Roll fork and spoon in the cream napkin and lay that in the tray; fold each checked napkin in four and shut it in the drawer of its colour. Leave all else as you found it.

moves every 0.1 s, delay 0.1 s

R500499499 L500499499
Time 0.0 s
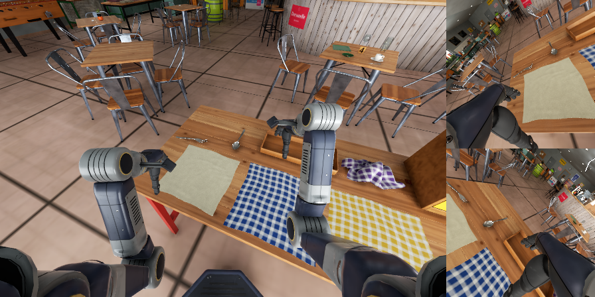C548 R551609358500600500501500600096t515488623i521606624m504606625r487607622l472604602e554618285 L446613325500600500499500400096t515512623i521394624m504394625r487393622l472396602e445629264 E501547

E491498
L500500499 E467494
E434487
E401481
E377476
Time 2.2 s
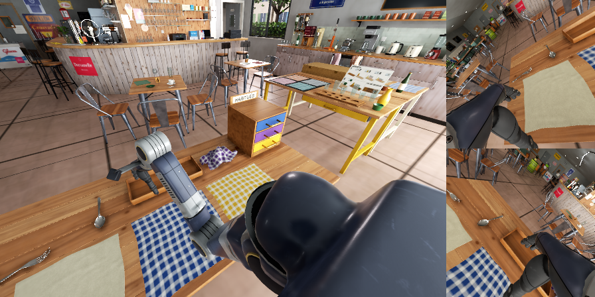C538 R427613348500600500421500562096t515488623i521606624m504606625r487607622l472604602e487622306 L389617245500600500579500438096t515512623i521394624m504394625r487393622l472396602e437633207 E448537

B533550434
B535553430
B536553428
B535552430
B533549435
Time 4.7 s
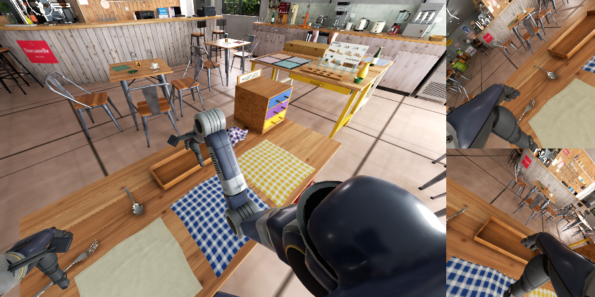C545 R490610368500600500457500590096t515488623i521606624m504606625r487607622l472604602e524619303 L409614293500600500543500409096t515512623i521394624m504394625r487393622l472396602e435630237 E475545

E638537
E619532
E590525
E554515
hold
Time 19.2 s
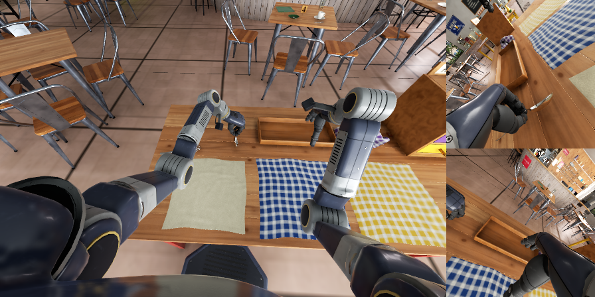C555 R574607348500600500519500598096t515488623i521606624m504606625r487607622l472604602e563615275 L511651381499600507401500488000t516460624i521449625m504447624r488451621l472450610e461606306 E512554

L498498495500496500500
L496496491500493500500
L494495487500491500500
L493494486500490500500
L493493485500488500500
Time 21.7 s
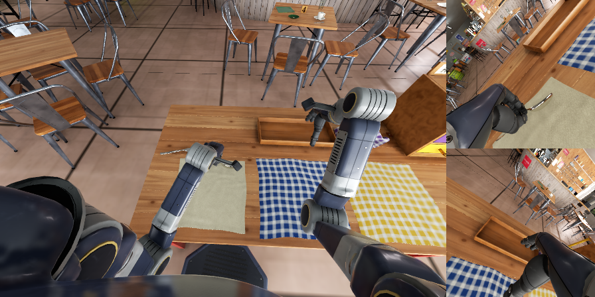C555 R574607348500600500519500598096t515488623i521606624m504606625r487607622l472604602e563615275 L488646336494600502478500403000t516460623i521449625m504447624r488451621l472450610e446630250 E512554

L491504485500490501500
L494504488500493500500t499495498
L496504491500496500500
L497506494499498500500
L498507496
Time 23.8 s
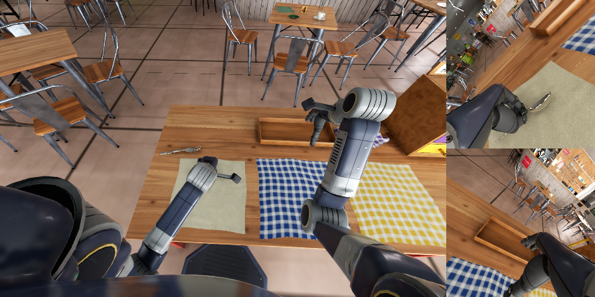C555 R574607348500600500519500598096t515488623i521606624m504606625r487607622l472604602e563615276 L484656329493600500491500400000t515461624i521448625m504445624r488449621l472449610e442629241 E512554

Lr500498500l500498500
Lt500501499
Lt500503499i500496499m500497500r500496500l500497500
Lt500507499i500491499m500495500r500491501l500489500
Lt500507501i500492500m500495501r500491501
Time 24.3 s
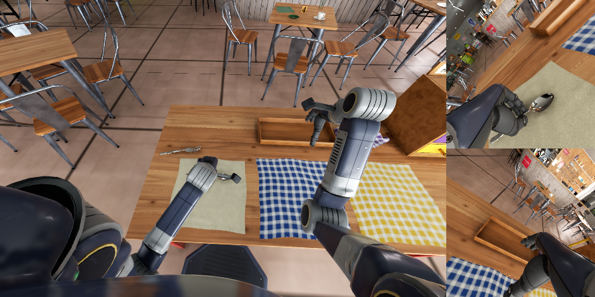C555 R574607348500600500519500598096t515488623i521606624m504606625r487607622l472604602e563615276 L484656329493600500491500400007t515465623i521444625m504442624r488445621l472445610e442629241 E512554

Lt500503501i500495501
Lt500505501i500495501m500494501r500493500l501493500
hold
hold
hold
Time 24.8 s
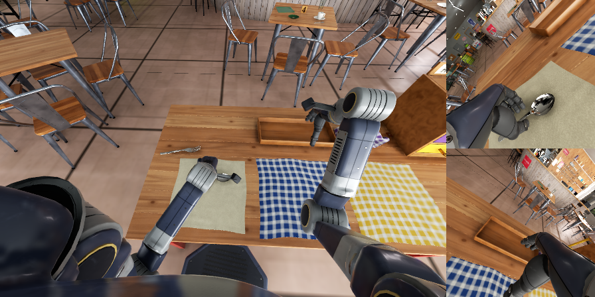C555 R574607348500600500519500598096t515488623i521606624m504606625r487607622l472604602e563615276 L484656329493600500491500400024t515473624i521434626m504434626r488433621l473431610e442629241 E512554

Lt500503500i500497500m500497500r500497500l500497500
Lt501504500i500495500m500496500r500496500l500495500
Lr500496500
hold
Lt500501500
hold
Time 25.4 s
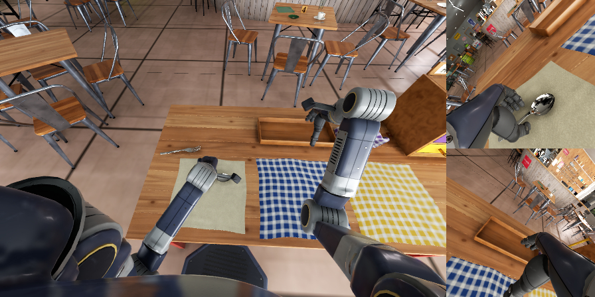C555 R574607348500600500519500598096t515488623i521606624m504606625r487607622l472604602e563615276 L484656329493600500491500400034t515477624i521428626m504429626r487428621l473426610e442629241 E512554

hold
L499495500
L499490500
L499486500
L499484499
L498483499
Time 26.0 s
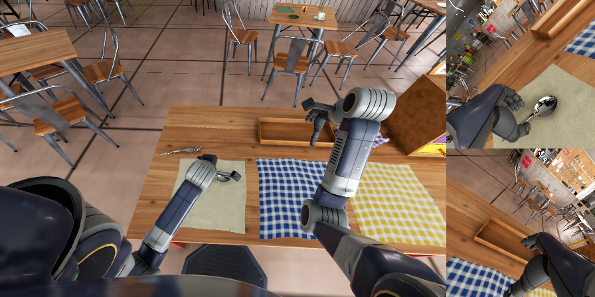C555 R574607348500600500519500598096t515488623i521606624m504606625r487607622l472604602e563615276 L484650329493600500491500400034t515477624i521428626m504429626r487428621l473426610e443629243 E512554

L498484500
L497488500
L496493501i500501500
L493496503501499500500
L490498506t500499500m500501500r500501500l500501500
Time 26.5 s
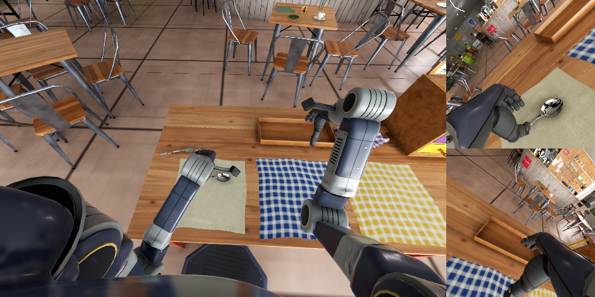C555 R574607348500600500519500598096t515488623i521606624m504606625r487607622l472604602e563615276 L482645330493600501492500400033t515477624i521429626m504429626r487428621l473426610e444629245 E512554

L484500512500498499500
L478501517500496499500i500501500
L472502521500495499500
L469502524500494498500m500501500r500501500l500501500
L467501526500494498500
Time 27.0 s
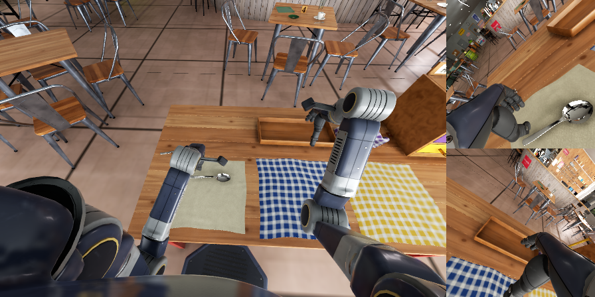C555 R574607348500600500519500598096t515488623i521606624m504606625r487607622l472604602e563615276 L469646340495600500499500400031t515477624i521430626m504430626r487429621l473427610e447630248 E512554

L465501527500494498500i500501500
L465502528501494498500t500499500
L467502527501494499500t499500500r500501500l500501500
L470501524501494499500t500499500
L473501522501495499500t499500500i500501500m500501500
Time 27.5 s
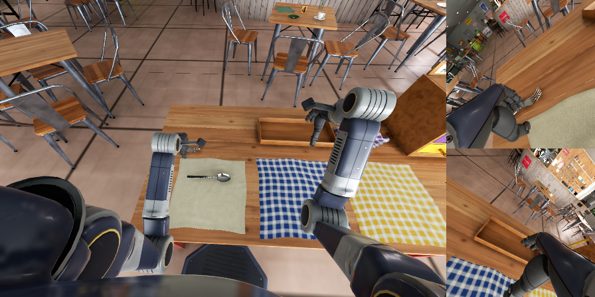C555 R574607348500600500519500598096t515488623i521606624m504606625r487607622l472604602e563615275 L452647354499600500510500401030t515476624i521431626m504431626r488430621l472428610e450630259 E512554

L478501517500496499500t500496499i500503499m500502499
L484500512500497499500t500500501i500501500m500501500
L491500505t500499500
hold
Li500499500
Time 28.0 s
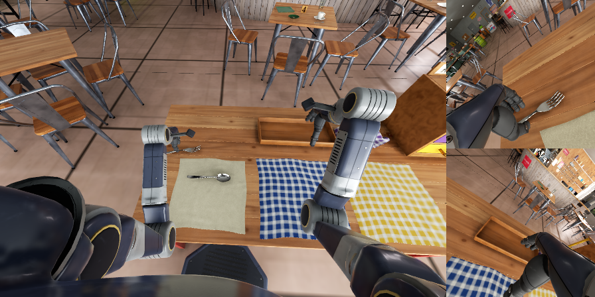C555 R574607348500600500519500598096t515488623i521606624m504606625r487607622l472604602e563615275 L444647360500600500514500401028t515475624i521432625m504432625r488431621l472428610e450629264 E512554

hold
hold
hold
L501500500
hold
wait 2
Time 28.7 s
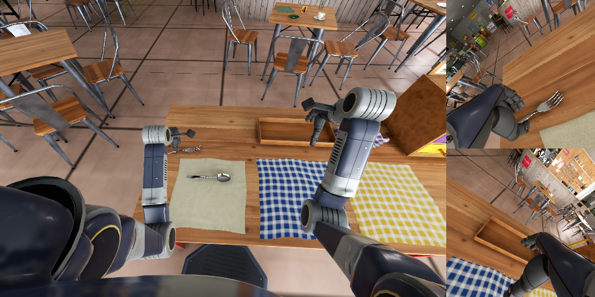C555 R574607348500600500519500598096t515488623i521606624m504606625r487607622l472604602e563615275 L445648360500600500515500401028t515475624i521431625m504432626r488431621l472428610e450629264 E512554

L500502500i500501500r500501500l500501500
L500506500m500501500r500502500l500502500
L501509500t500495499i500503499m500502499
L501510501t500498500i500501500m500501500
L501511501t500497500i500502500m500501500
L501512501t500501501r500501500l500501500
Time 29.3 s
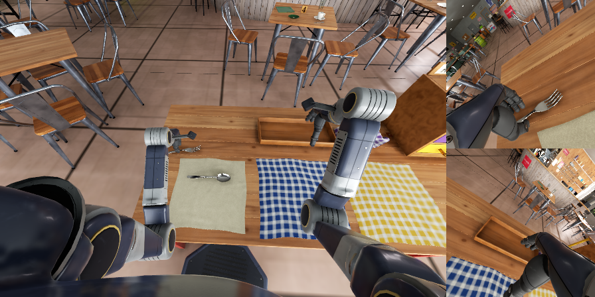C555 R574607348500600500519500598096t515488623i521606624m504606625r487607622l472604602e563615275 L445652361500600500515500401023t515472624i521433625m504433625r488433621l472430610e450629263 E512554

L501511501t500497500m500501500
L501510500t500501500i500499500r500501500l500502500
L501508500t501500500i501500500
L500506501t500501500
L500503500i500501500
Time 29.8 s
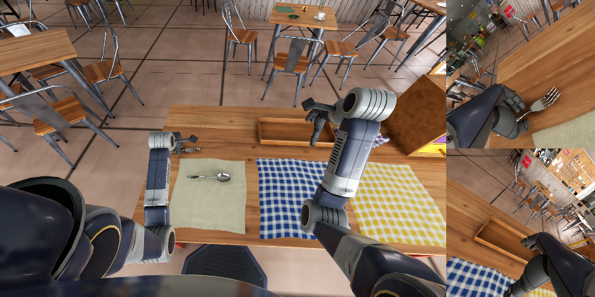C555 R574607348500600500519500598096t515488623i521606624m504606625r487607622l472604602e563615275 L445658362500600500514500401023t515472624i521434625m504434625r488434621l472432610e450629262 E512554

hold
L500499499
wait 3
Lt500496500i500504500m500505500r500504500l500506500
hold
Lt500496500i500504500m500505500r500504500l500506499
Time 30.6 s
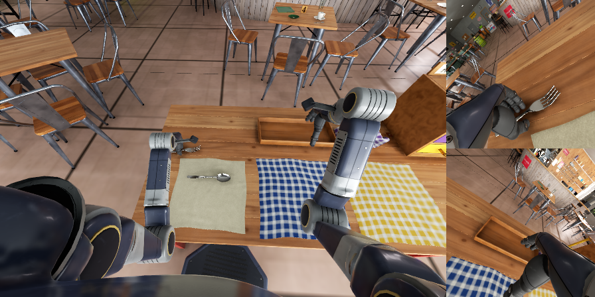C555 R574607348500600500519500598096t515488623i521606624m504606625r487607622l472604602e563615275 L445658362500600500515500401018t515470624i521437625m504436625r488436621l472435610e450629261 E512554

Lt500496500i500505500m500505500r500504500l500507499
Lt500496500m500505500r500504500l500506500
Lt500496500i500505500m500505500r500504500
Lt500496500i500505500m500506500r500505500l501505500
Lt500496500i500505500m500506500r500504500
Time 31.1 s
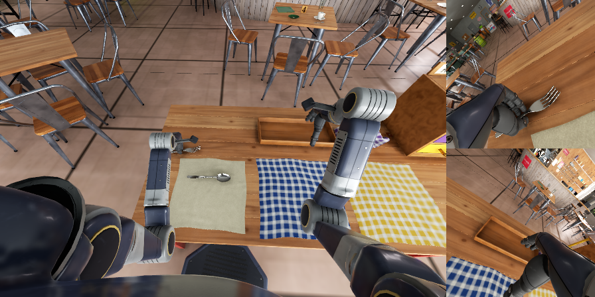C555 R574607348500600500519500598096t515488623i521606624m504606625r487607622l472604602e563615275 L445658362500600500515500401006t515464624i521443625m504444626r488442621l472444609e450629261 E512554

Lt500501500i500506500m500500499r500505500
Lt500496499i500502499m501501499r500507500l500502500
Lt501491497i500503498m501502498
Lt501488497m500503499
Li500504498m500503499l500502500
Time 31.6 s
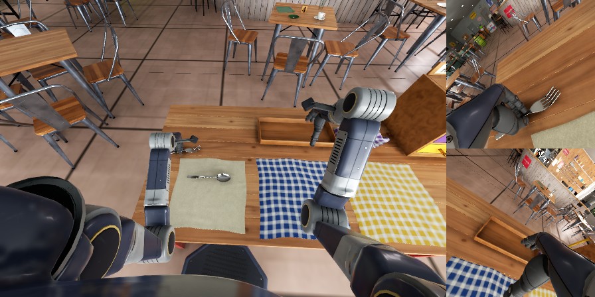C555 R574607348500600500519500598096t515488623i521606624m504606625r487607622l472604602e563615275 L445658362500600500515500401003t515464625i521446625m504446625r487450622l472448609e450629262 E512554

Lt500490497
Lt500491497i499505498m500504499r500503499
hold
hold
L500497499
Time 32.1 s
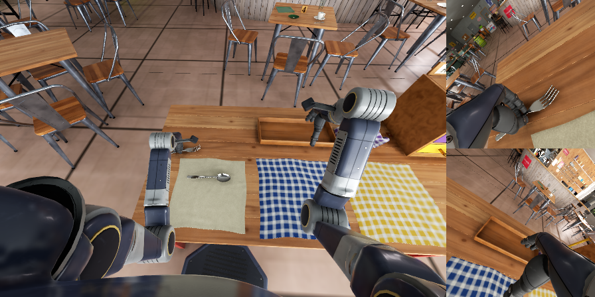C555 R574607348500600500519500598096t515488623i521606624m504606625r487607622l472604602e563615275 L445658362500600500514500401002t515463625i521445625m504446626r487450622l472450609e450629262 E512554

L500494498
L501491498
L501489498t500494498
L501489498t501497499r500498500l500497500
L501490497t501496499
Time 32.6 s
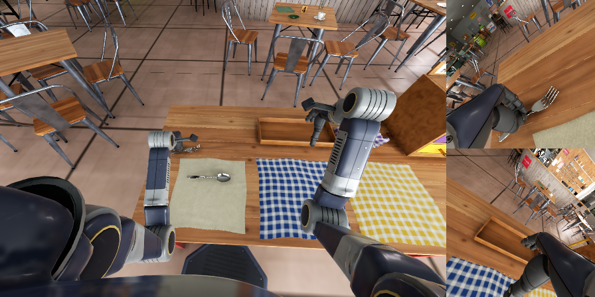C555 R574607348500600500519500598096t515488623i521606624m504606625r487607622l472604602e563615275 L446654361500600500515500401000t515458623i521447625m504449625r487452621l472450609e450629262 E512554

L501491498
L501493498
Li500504499
L500498499
hold
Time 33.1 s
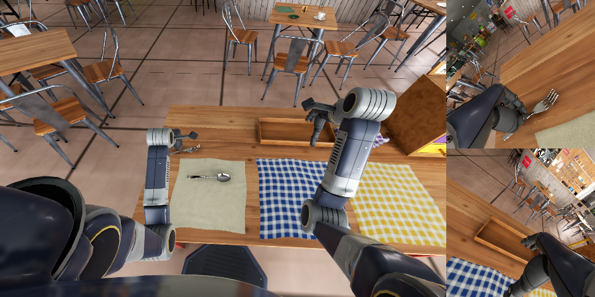C555 R574607348500600500519500598096t515488623i521606624m504606625r487607622l472604602e563615275 L446651361500600500515500401000t515458623i521447625m504449625r487450621l472447609e450629263 E512554

hold
Lm500501500
Lt500502501i500495502m501503497
Lt500516503i501479504m501511484r502508491l502503498
Lt499534504i499462503m502512466r504516472l508514485
Lt499543501i497457498m501505458r503512455l509518466
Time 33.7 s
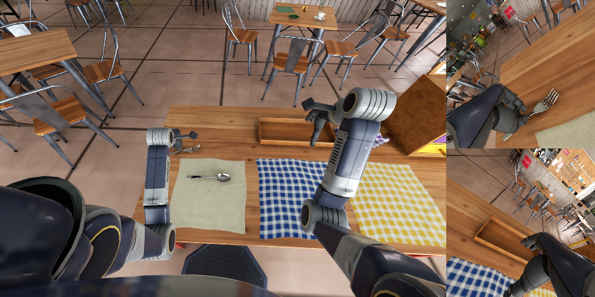C555 R574607348500600500519500598096t515488623i521606624m504606625r487607622l472604602e563615275 L446651361500600500515500401014t515472626i521427629m505460607r490460610l476452605e450629263 E512554

Lt500538497i494469495m501497468r501502459l504510459
Lt501524495i495482495r499495477l499499469
Lr499497492l498495485
Li499497499m500499498l499498495
Lr500498497l500500497
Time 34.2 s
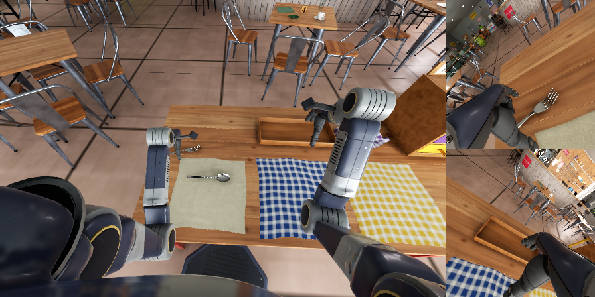C555 R574607348500600500519500598096t515488623i521606624m504606625r487607622l472604602e563615275 L446651361500600500515500401070t515511623i515394624m506457575r490462569l479461562e450629263 E512554

Lt500501500r500498497
hold
L500500499t500490502i500510502
L499501499500499500500t500489503i500510503m500500499r500500499l500500499
L499502500500498500500t500492501i500508501m501500500r500499500l501500500
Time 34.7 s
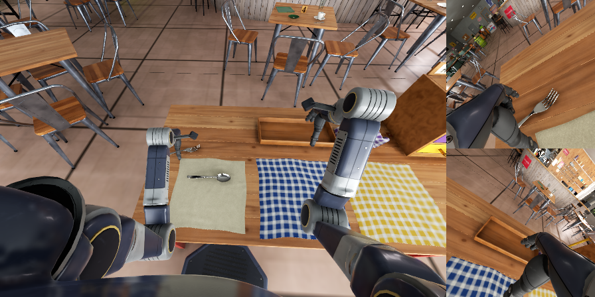C555 R574607348500600500519500598096t515488623i521606624m504606625r487607622l472604602e563615275 L446651361500600500515500401061t515505624i515402626m506457574r490460566l479461560e450629263 E512554

L499502500t500491499i500510497m500500501r500499500
L499502500501498500500t500491495i500509495m500500501r500500501
L499503500t500490490i500511487
L499503500500498500500t500488483i500511484
L499502500500498500500t501489486i501510487
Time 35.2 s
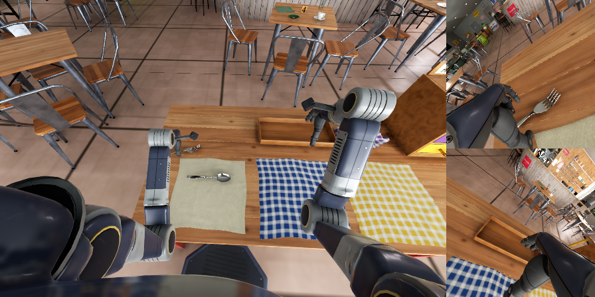C555 R574607348500600500519500598096t515488623i521606624m504606625r487607622l472604602e563615275 L446653361500600500519500402036t516489615i515419613m506457575r490460567l479461560e450629262 E512554

L499501500t501488491i502510494
L499500500500499500500t501489497i502510499
Lt501488499i501510500
L500499499t500499499i500501499m500500499r500500499l500500499
Lt500503500i500503500l499500500
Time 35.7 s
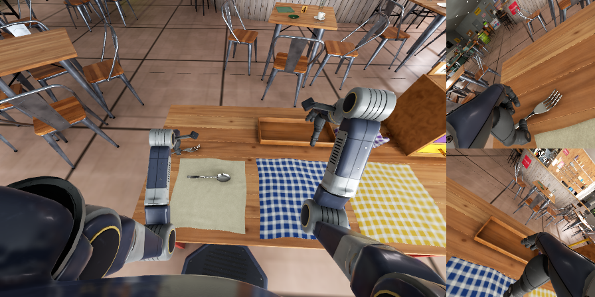C555 R574607348500600500519500598096t515488623i521606624m504606625r487607622l472604602e563615275 L445653362500600500520500402013t517473606i517433607m506457575r490460566l479461560e450629263 E512554

Lt500497500
Lt499502500i500504500
L500500499t500502500i500501500
Lt500499500l501500500
Lt500496499i500502499r500500499l501500499
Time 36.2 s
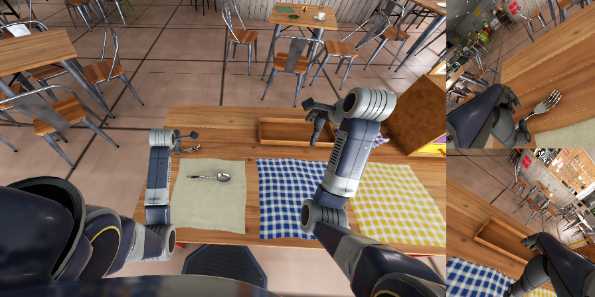C555 R574607348500600500519500598096t515488623i521606624m504606625r487607622l472604602e563615275 L445653362500600500520500402016t517476606i517435607m506457574r490460566l478461560e450629263 E512554

Lt501495500i500501500m500500501r500500501l501500500
L500500499t500499500i500502500r499500500
L500503499i500500501r500500501
L500506498500499500500i500501500
L500508498t501497499i501503499m500500498r500500498l500500498
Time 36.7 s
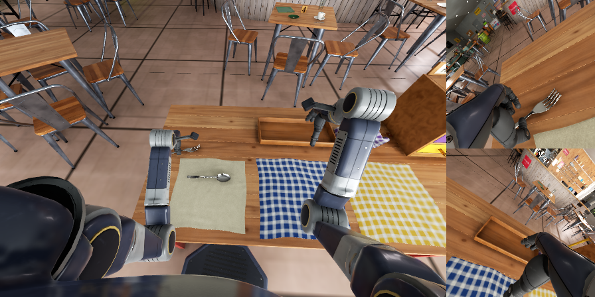C555 R574607348500600500519500598096t515488623i521606624m504606625r487607622l472604602e563615275 L445655361500600500521500402011t517473606i518436608m506457574r490460566l479461560e450629262 E512554

L500509498500499500500t500499500i500501500m500499500r499500500l500499500
L499510498500498500500i500499500r499500500l500500501
L499510498t500500501i499499501m500500501r500500501l500500501
L500509498500499500500t500499500
L500508498500499500500
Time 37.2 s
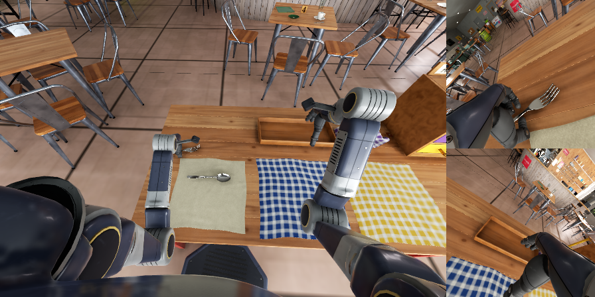C555 R574607348500600500519500598096t515488623i521606624m504606625r487607622l472604602e563615275 L445660361500600500523500403009t517471606i518436608m506457574r490460566l479461560e450630260 E512554

L500507499t500499500
L500505499500499500500
hold
hold
L500499499t500499500i500502500
Lt500495500i501506500
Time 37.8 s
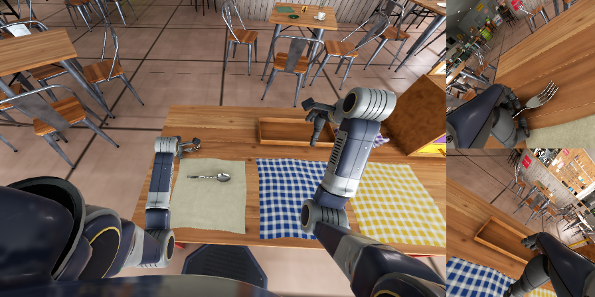C555 R574607348500600500519500598096t515488623i521606624m504606625r487607622l472604602e563615275 L445663361500600500524500403008t517470606i518437608m506457574r490460566l479461560e450630259 E512554

hold
Li501506500
Lt500498500i500506500
Li500506500
Lt500498500i501505499
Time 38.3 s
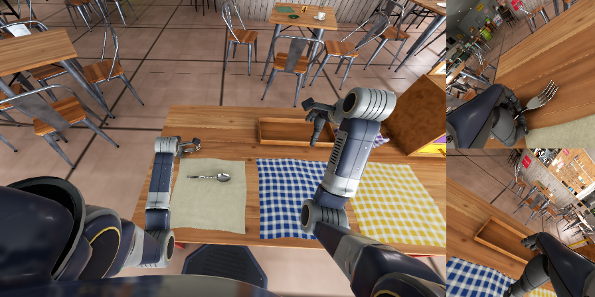C555 R574607348500600500519500598096t515488623i521606624m504606625r487607622l472604602e563615275 L445663361500600500524500403000t517465607i519445609m506457574r490460566l479461560e450630259 E512554

Lt500501499i500502498
Lt501498498i501503497m500500498r500499498l500500498
Lm500500497r500500497l501500497
Lt501496498i501504498m500500497
Lm500500497r500500497l501499497
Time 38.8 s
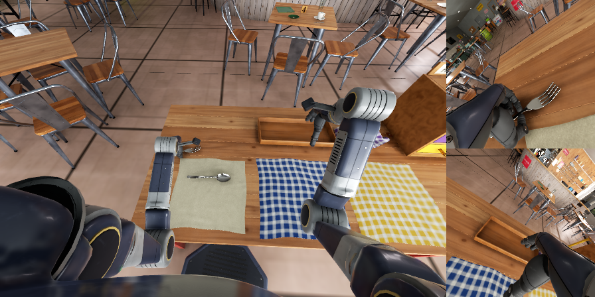C555 R574607348500600500519500598096t515488623i521606624m504606625r487607622l472604602e563615275 L445663361500600500524500403000t518465606i519447608m506457571r490460563l479461557e450630259 E512554

Lm500500497r500500497
Lm500500497l500500498
L500497499m500500497r500500497l500500498
L500494499
L500492499m500500497r500499498l500499498
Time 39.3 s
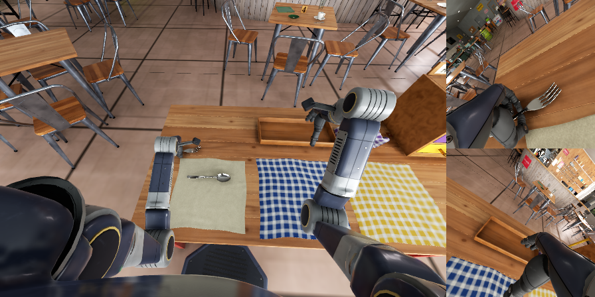C555 R574607348500600500519500598096t515488623i521606624m504606625r487607622l472604602e563615275 L445662361500600500524500403000t518465606i519447608m506457567r490460559l479460554e450630259 E512554

L500491499
L500489499
L500489499m500499499r500499499l500499499
L501491499
L501492499
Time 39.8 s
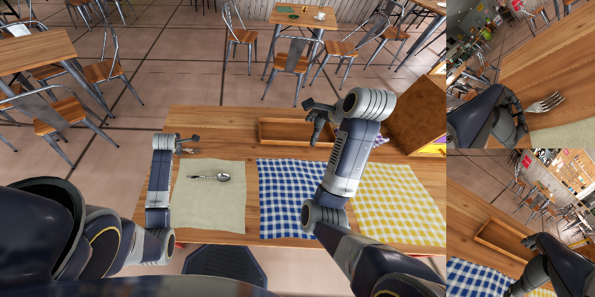C555 R574607348500600500519500598096t515488623i521606624m504606625r487607622l472604602e563615275 L445657360500600500524500403000t518465606i519447608m506456564r490458558l478459552e450629261 E512554

hold
hold
hold
L504497496500501500500
L508495492
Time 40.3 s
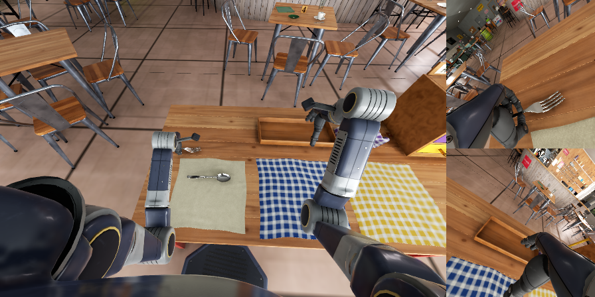C555 R574607348500600500519500598096t515488623i521606624m504606625r487607622l472604602e563615275 L446655360500600500524500403000t518465606i519447608m506456564r490458558l478459552e450629261 E512554

L511495489501502500500
L513494488501503499500
L514494486500503499500
L515493485
L516494485500503500500
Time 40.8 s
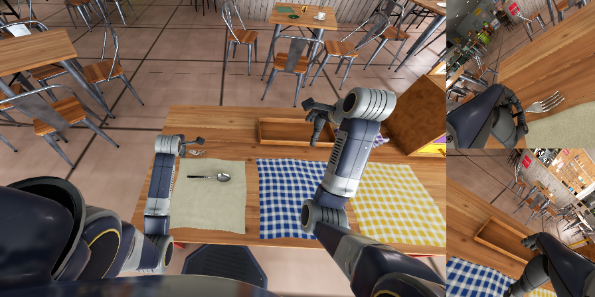C555 R574607348500600500519500598096t515488623i521606624m504606625r487607622l472604602e563615275 L453652354501600500520500402000t518465606i519447608m506456564r490458558l478459552e449630255 E512554

L517494484500503499500
L517496484500503499500
L517498484500503499500
L518499483500503499500
L518499481500503499500
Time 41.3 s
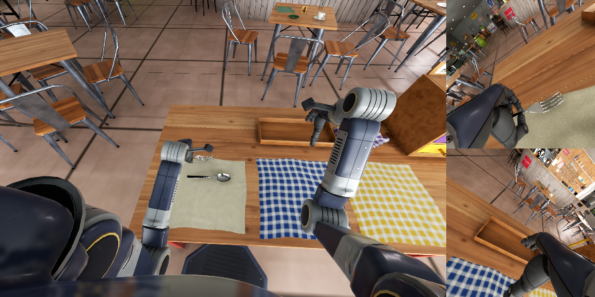C555 R574607348500600500519500598096t515488623i521606624m504606625r487607622l472604602e563615275 L463651345502600501514501401000t518465606i519447608m506456564r490458558l478459552e447630249 E512554

L520500480500504499500
L522501478500504499500
L522501478500503499500
L521501479499503498500
L519501481499503498500
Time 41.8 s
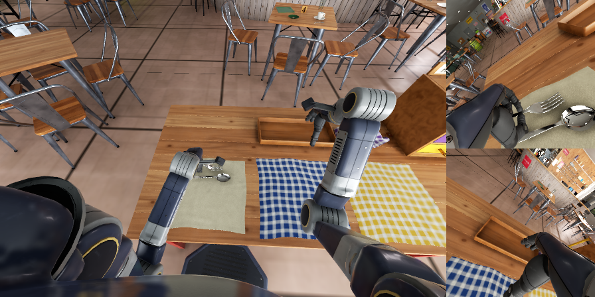C555 R574607348500600500519500598096t515488623i521606624m504606625r487607622l472604602e563615276 L475651334504600500508500400000t518465606i519447608m506456564r490458558l478459552e443629242 E512554

L516502483500503499500
L512502487
L509502490500501499500
L506503494
L502504497500501500500
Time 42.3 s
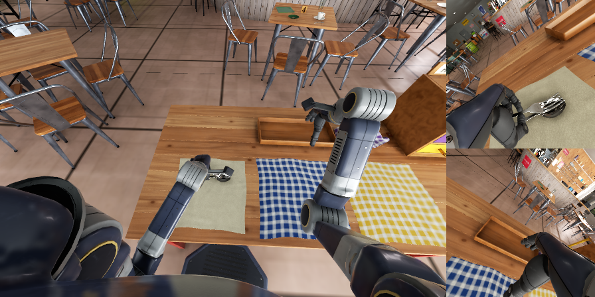C555 R574607348500600500519500598096t515488623i521606624m504606625r487607622l472604602e563615276 L481653328506600500505500400000t518465606i519447608m506456564r490458558l478459552e441628238 E512554

L501506498
L501507498
L501507498
L500507498
L500506499
